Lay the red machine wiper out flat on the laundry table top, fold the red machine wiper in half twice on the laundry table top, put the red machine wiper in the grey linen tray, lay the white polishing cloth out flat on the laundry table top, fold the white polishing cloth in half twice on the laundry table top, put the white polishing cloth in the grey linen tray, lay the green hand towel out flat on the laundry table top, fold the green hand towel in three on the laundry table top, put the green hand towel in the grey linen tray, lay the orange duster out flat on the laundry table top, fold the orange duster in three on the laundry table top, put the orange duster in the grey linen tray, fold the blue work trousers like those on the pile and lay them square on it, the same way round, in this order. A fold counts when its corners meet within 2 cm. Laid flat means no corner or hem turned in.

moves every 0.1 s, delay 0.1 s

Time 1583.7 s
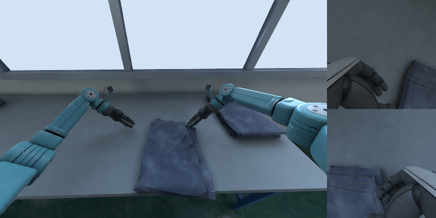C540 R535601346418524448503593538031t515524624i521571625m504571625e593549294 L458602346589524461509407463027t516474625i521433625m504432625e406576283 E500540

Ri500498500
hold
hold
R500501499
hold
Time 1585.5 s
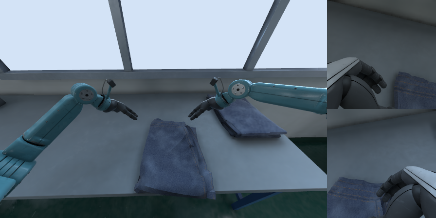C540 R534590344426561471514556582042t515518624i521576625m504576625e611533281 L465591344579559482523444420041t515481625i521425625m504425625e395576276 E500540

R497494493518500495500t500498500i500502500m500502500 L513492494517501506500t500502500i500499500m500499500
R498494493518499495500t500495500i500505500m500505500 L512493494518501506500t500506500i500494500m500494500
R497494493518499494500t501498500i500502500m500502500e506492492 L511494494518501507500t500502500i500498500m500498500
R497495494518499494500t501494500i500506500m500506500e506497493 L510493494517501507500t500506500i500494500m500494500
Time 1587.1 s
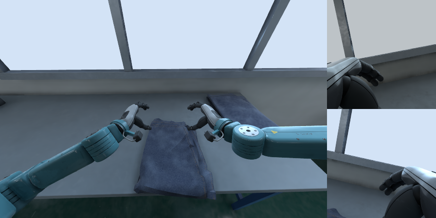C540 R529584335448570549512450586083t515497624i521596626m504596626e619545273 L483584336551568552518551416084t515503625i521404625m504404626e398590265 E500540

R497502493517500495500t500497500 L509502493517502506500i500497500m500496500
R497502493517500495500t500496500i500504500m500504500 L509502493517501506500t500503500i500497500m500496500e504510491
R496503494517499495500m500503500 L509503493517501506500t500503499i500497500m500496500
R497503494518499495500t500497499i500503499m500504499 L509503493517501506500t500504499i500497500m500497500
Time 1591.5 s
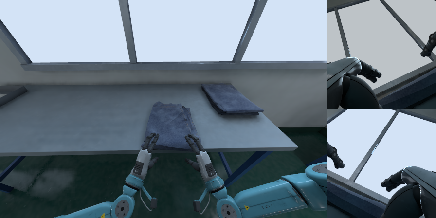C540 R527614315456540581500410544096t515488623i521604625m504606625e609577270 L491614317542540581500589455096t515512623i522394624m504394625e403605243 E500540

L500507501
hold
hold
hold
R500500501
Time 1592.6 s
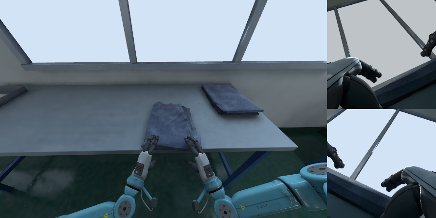C540 R527617315456540580500411545096t515488623i521604625m504606625e607579270 L491617317542541581500589455096t515512623i522394624m504394625e404605243 E500540

R499510514 L501513513
R499511520 L501514519
R499510521 L501511521
R499511514 L500510514
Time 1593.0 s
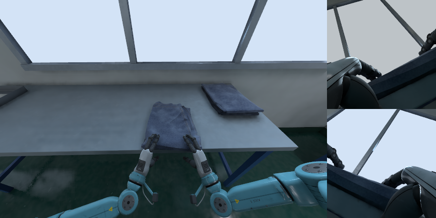C540 R526620322456540581500410544096t515488623i521604625m504606625e605580272 L492621323542541581500589455096t515512623i522394624m504394625e406606245 E500540

R499514506 L500512506
R500515501e492506502 L500513501
R500514500 L500512501
R500509500 L500508501
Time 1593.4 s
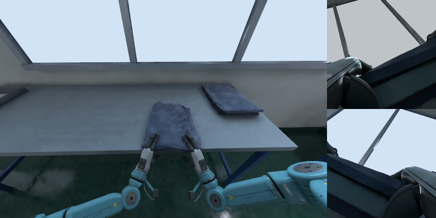C540 R526626325456540581500410544096t515488623i522605624m504606625e602583273 L492627326542540581500589455096t515512623i522394624m504393625e409606247 E500540

R501505500
Ri499500500 Li499501500
Lm500501500
L500501500i499502501
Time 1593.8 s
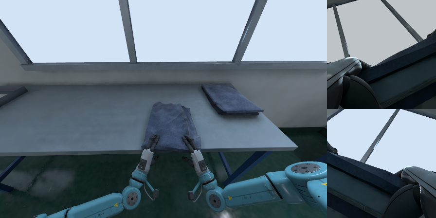C540 R526627324456540581500410544096t515488623i522607624m504607625e601583273 L492627326542540581500589455096t515513623i521393624m504393625e409606248 E500540

hold
R500503500i499498501m500498500 L500502500i500502501
R500504500 L500503499
R501504498i499497501 L500503496
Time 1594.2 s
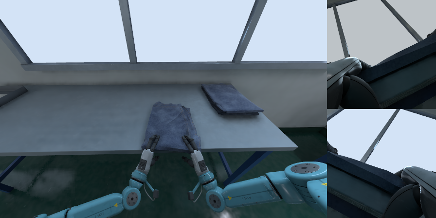C540 R526627324456540581500410544096t515488623i521608624m504608625e601584273 L492628326542541581500589455096t515513623i521393624m504393625e409607248 E500540

R501504494 L500502491i500503501
R501503491i500497501m499497500 L500501488
R501503490i500496501m499496501 L501501487m500502500
R500502491499500500500 L501501488
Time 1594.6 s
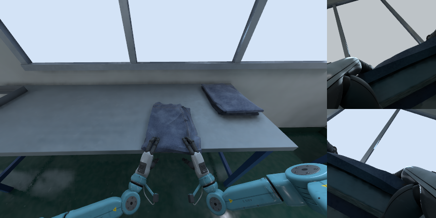C540 R526628322456540581500410544096t515488623i521606624m504608625e602584272 L492628322542541581500589455096t515513623i521394624m504393625e409607245 E500540

R500502491 L501501488
R500502490m500495501 L500501487
R500502490 L500501486
R500501492 L500501489
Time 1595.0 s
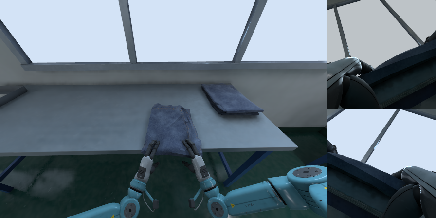C540 R526628318456540580500411545096t515488623i521605624m504608625e602585271 L492628317542541581500589455096t515513623i521394624m504393625e408607243 E500540

hold
Rm500494501 Lm500502501
Li500503501
hold
Ri501496501
Ri501495501m500494501
R500500499i500494502 L500498500i500502500
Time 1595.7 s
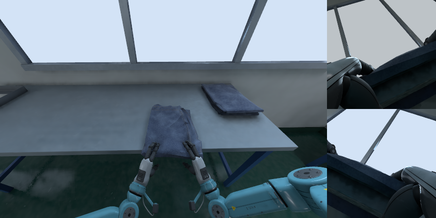C540 R526628317456540581500410544096t515488623i521604624m504607625e602585270 L492628315542541581500589455096t515513623i521394624m504394626e407607241 E500540

R501491500i500494502 L500489502
R501482501t500503501i500492503m500497501e508488504 L499480505t500497501i500506502m500504500
R501479505t500505502i500497501m500501500 L499478509t500495502i500505502m500504500
R500482510t500507501i500498499 L500482512t500493502i500506501m500506500
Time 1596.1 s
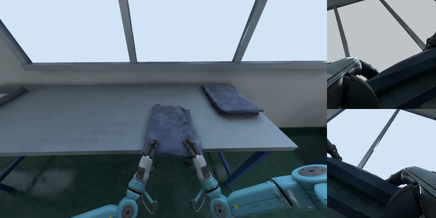C540 R526622318456541580500411545096t515490624i521598627m504604626e605581271 L492622317542541581500589455096t516510624i521399626m504397626e406606242 E500540

R500486511t500506501m500503499 L500487511t499493501i500504500
R501489508t500507500i500494498 L500490507t499492500i500505499m500506499
R501491504t500511500i500491499 L499491503t500490500i500509500m500510500
R500493500t500511500i500489500 L500491500t500491500i500511500m500512500e497497503
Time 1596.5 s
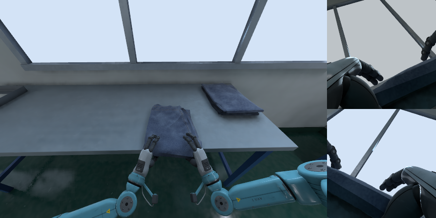C540 R527617321456541580500411545083t515501625i521591625m504607625e607578272 L492617320542541581500589455078t515499625i521407626m504406625e405605244 E500540

R500494497t500511500i500489500 L500493497t500490500i500511500m500512500
R500495496t500511500i500493500 L500495496t500491500i500510500m500512500
R500497496t500511500i500491500 L500497496t500491500i500511500m500512500
R500499496t500510500i500493500 L500499496t500491500i500512500m500512500
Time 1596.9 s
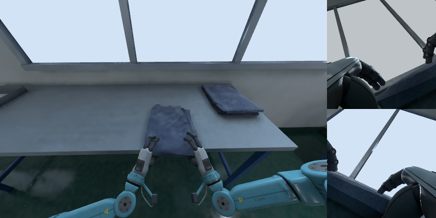C540 R527615320456541580500411545066t515512625i521580625m504607625e608578272 L492615319542541581500589455055t515489625i521420626m504419625e404605244 E500540

R500504496t500509500i500489500 L501504497t500491500i500513500m500512500
R499507497t500508500i500489500 L501506497t500490500i500506500m500505500
Rt500509500i500495500 L501505499t500489500i500506500m500505500
Rt500504500i500498500m500499500 Lt500495499i500506499m500503499
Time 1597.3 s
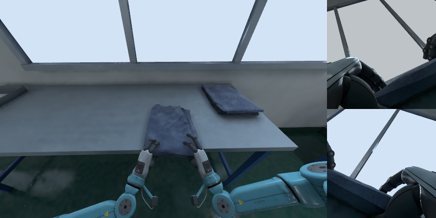C540 R526617319457541580500411545050t515523625i521568625m504607625e607579271 L492616318542541581500589455032t515479625i521432626m504431626e404605243 E500540

R500500500t501508497i500493498m500493500 Lt501485496i500514496m500509498
Rt502518494i499485496m500488501 Lt502477492i499519494m500511497
Rt503526491i499481494m500487501 Lt502481494i500513496m500508498
Rm500491500 Lt501483495i500511497m500506499
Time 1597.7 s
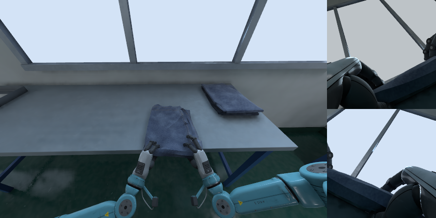C540 R526617319456541580500411545033t516531623i521560624m504597626e607579271 L492617318542541581500589455011t516468623i520443624m504441623e405605243 E500540

Rt501520493i500485495m500494500 L500500501t502481493i500513495m500505498
Rt501520492i500483494m500495499 Lt502478492i499516494m500507498
Rt502521493i499482494m500496500 Lt502477491i498517493m500507497
Rt502522492i498481493m500496499
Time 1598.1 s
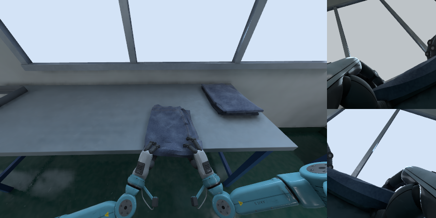C540 R526617319456541580500411545023t516537622i522561625m504588625e607579271 L492616318542541581500589455008t516467623i521444624m504443624e405605243 E500540

Rt502521492i498479493m500496500 Lt502476491i499517493m500507497
Rt501515495i500482494m500499500 Li501518493m501507498
Rt501512497i500484495m500501500 Lt502475491m501507498
Rt501509498i500486496m500503500 Li497518492m501508497
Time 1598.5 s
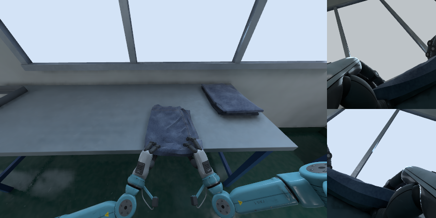C540 R526617319456540580500411545022t516536623i521561626m504586625e607579271 L492616318542541581500589455007t517468623i525446625m505445624e405605243 E500540

Rt501512496i499484495m500501500 Lt501473490m500508497
Rt501516495i499482494m500498500 Li494517493m500509497
Rt502519493i499480493m500497500
Rt502522492i499478492m500496500 Lt501472489i492517493m500509496
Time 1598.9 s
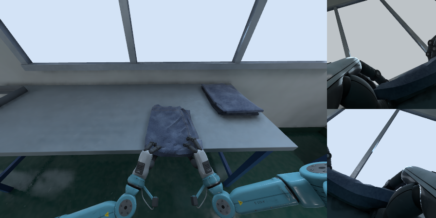C540 R526617319456540580500411545021t516536624i521560627m504585625e607579271 L492616318542541581500589455007t517469624i528448625m505446625e405606243 E500540

Rt503525489i498476490m500496499 Lt501470488m500509496
Rt502526489i496475490m500495499 Li494519491
Rt502526489 Li500521491
Ri495474490
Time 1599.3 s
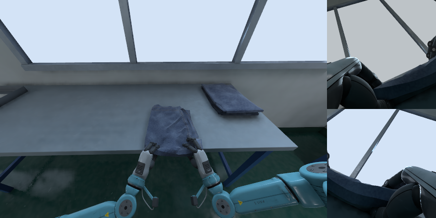C540 R526617319456540580500411545017t515538623i522560627m504580624e607579271 L492616318542541581500589455007t516468624i521446626m504447625e405605243 E500540

Rt503527489i497473489m500498500 Lm500509496
Rt504527488i497472489 Lt502470488
Rt504528488m500498500 Lm501509496
R500500501t503529487i496471488 L500500501t502469488
R500496501m500498500 L500497501i497521491m501509496
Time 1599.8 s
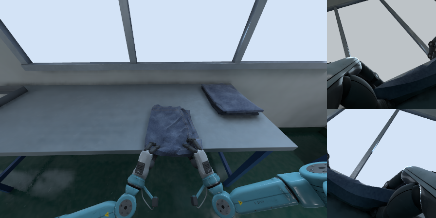C540 R526617319456540580500411545016t515537624i523559628m504578624e607579271 L492616318542541581500589455006t517468624i522447626m504447625e405605243 E500540

R500491501i496471488 L500492501i497521490
R500489501t504530487e502493503 L500490501i497522490m500510495
R500489501 L500489501t501471489i498520491m501509496
R500487502t504531486i496471487m500499499 L499485502t500478493i499515494m501506497
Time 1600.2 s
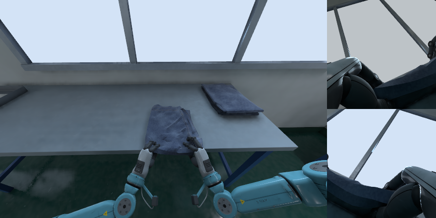C540 R526613319456541580500411545015t515537625i522558628m504576624e608578271 L492613318542541581500589455006t517468625i521447626m504448625e404605243 E500540

R500483503 L499482503t500483495i499512495m500505498
R500481503m500499500 L499480504t500481494i498513495
R500480504 L500480504t500478493i497515494m500507497
R500480504 L500480504t501475491i498517493
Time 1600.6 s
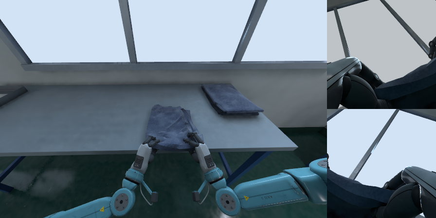C540 R526605320457541580500411545015t515537625i524558628m504575624e611573271 L492605320542541581500589455007t516469625i521447626m503448625e403604244 E500540

R499480505t503532486e504488504 L500479504t501472490i498519492m501508496e498497508
R500478507499500500500e506485504 L500476507498500500500t502469488i497521491m501509495e498496512
R501475509497500500500e508482502 L500473510496500500500t502466486i495521490m501510495e500495514
R502473509496500500500e509481500 L501472510496500500500t502465486i494521490m501511495e501494516
